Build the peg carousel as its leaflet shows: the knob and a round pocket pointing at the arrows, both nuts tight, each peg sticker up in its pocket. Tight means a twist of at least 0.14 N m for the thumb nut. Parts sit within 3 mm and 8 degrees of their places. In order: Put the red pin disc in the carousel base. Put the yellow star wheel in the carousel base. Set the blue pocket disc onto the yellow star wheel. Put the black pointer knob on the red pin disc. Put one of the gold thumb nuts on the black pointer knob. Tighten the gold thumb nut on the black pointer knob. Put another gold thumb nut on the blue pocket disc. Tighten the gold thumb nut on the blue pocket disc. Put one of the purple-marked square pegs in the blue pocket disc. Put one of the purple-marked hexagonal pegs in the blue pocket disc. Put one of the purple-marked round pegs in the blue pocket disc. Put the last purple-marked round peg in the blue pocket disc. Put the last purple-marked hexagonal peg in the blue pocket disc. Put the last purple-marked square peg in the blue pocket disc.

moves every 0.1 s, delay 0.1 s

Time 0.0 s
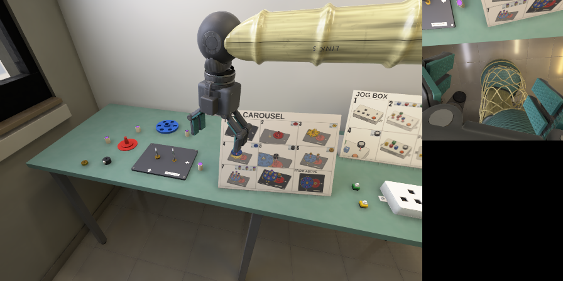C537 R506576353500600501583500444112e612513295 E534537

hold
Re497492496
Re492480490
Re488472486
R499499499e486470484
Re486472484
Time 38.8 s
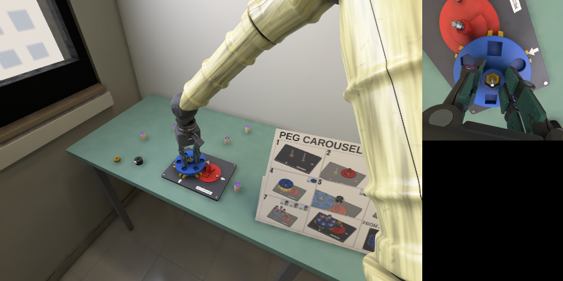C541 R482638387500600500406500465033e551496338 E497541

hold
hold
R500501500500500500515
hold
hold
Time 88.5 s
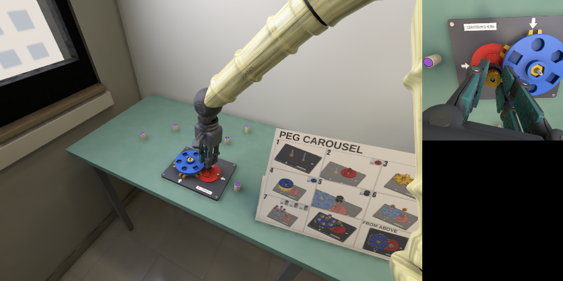C541 R500631378499600500446500584023e562484326 E497541

R500499500500555498500
R500499500500545498504
R500499500500523499500
hold
hold
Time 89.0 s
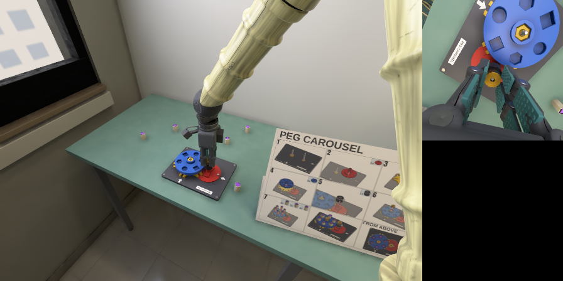C541 R500631378500600500515500599023e549479321 E497541

R500499500500500499500
hold
hold
hold
R500499500500500500510
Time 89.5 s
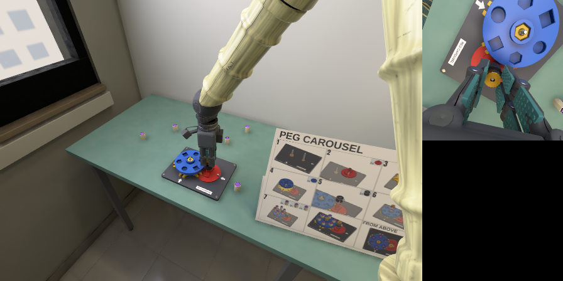C541 R500631378500600500516500599023e548479321 E497541

R500499500500500500508
hold
hold
R500500500500497500500
R500500500500478500500
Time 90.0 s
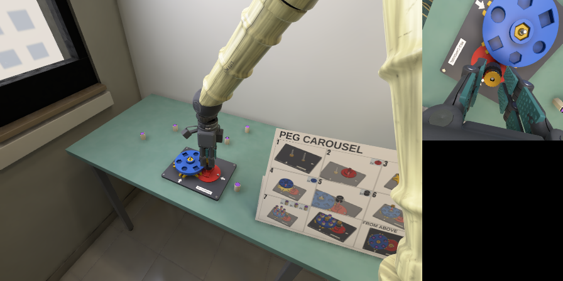C541 R500630378500600500516500599031e548479321 E497541

R500500500500457500500e530510513
R501500500500447500500
R500501500499444501500e541517518
R499500500499444501500
R499500500500444500500
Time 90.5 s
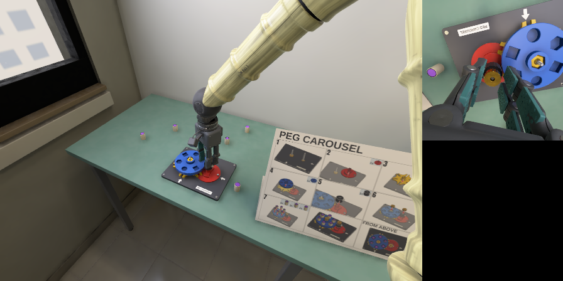C541 R500631378500600500436500577031e564485327 E497541

R500501499500444500500
R500500499500444501500
R500500500500445501500
R500500500500445500500e528525512
R499501500500444500500
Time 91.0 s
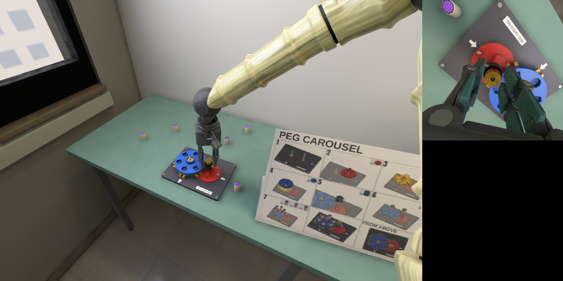C541 R500631378500600500402500482031e584498336 E497541

R499500500499444501500
R500500500499445501500e522524510
R501500500500446500500
R499500499500446500500
R499500499500447500500
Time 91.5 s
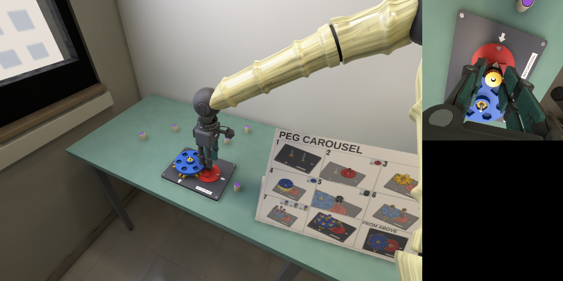C541 R500631378500600500465500406031e596511341 E497541

R500501500500447501500
R500501500500447501500
R499500500500446500500
R499499500500447500500
R500500499499447500500
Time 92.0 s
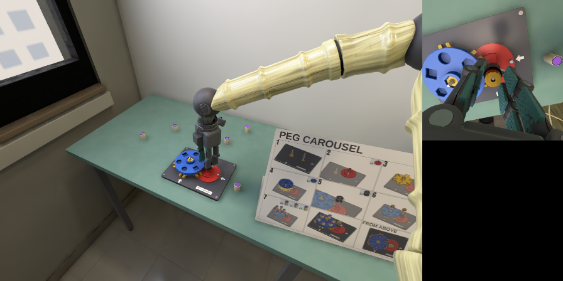C541 R500631378500600500561500421031e604523345 E497541

R501501500500447500500
R500501500500457500487
R499500500500478500500
hold
hold
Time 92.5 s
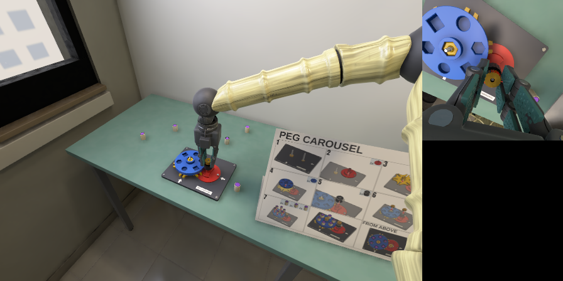C541 R500631378500600500598500478023e608530347 E497541

R499499500500500500500
R499499500500500500492
hold
hold
R499499500500522500500
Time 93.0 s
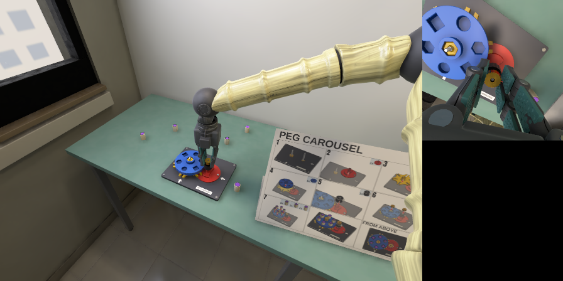C541 R500631378500600500598500478023e607530347 E497541

R499499500500544500500
R499499500500552500500
R499499500500552500500
R499499500500552499500
R499499500500552499500
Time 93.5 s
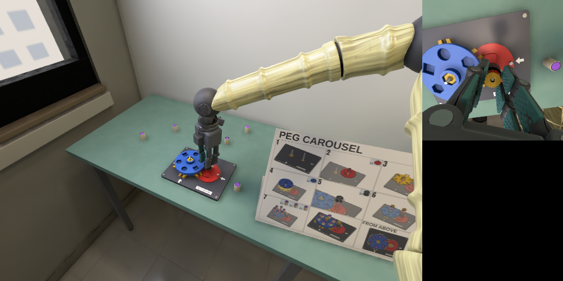C541 R500631378500600500552500414023e605524345 E497541

R499499500500552499500
R499499500500552500500e485478493
R499499500501552500500
R499499500501552499500
R499499500500552499500
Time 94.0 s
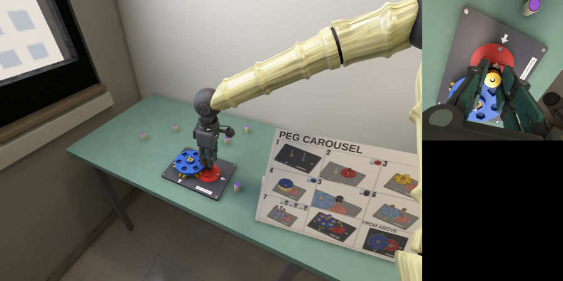C541 R500631378499600500458500409023e598513342 E497541

R499499501500552499500
R499499501501552499500
R499499501501552499500
R499499501501552499500e472473487
R499499501501552499500
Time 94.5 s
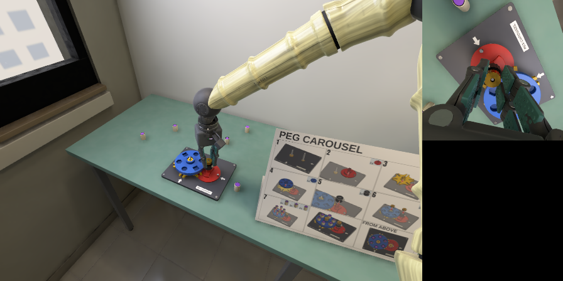C541 R500631378499600499401499485023e588502338 E497541

R499499501501552499500
R500499501500551499500
R500499501500544499500e467478486
R500499501501537499500
R500499500501532498500
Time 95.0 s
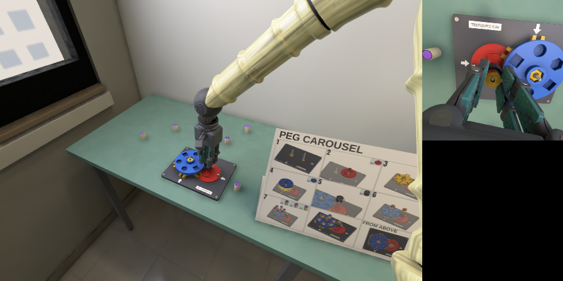C541 R500631378499600500430499572023e569488330 E497541

R500499500500527499500
R500499500500516500500
hold
R500499500500502500500
hold
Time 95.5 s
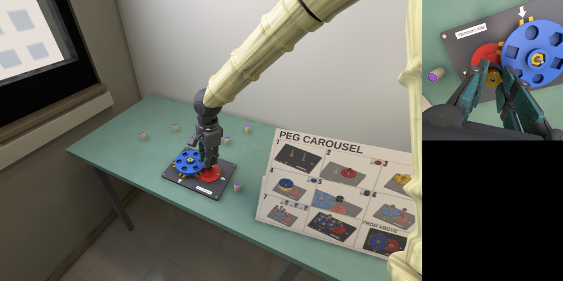C541 R500631378500600500451500587023e564485327 E497541

R500499500500501500500
R500499500500507499500
R500499500500512499500
R500499500500509500500
hold
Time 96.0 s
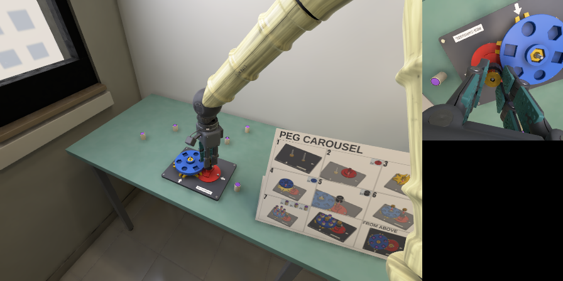C541 R500631378500600500461500592023e562484326 E497541

R500499500500501500504
hold
hold
hold
hold
R500499500500507500500e501501501
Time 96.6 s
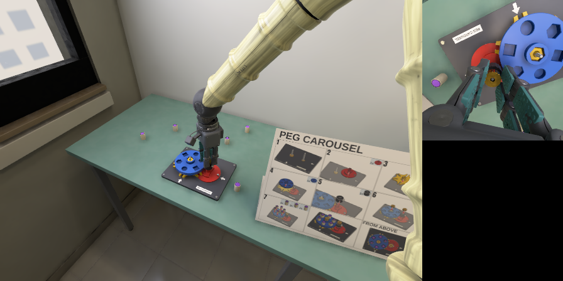C541 R500631378500600500461500592022e562484326 E497541

R500499500500513500500e504502502
R500499500500510500500
hold
hold
hold
hold
